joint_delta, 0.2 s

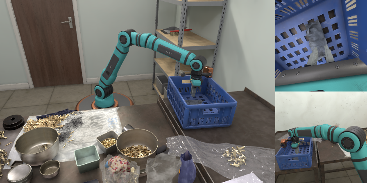R joints -44 24 79 3 79 -33, 642 586 855, -7 1 -100, -97 23 7, 24. Camera 1737 -24 1511, -86 18 -47, 20 98 1

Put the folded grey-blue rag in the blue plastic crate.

R498487499468489724500
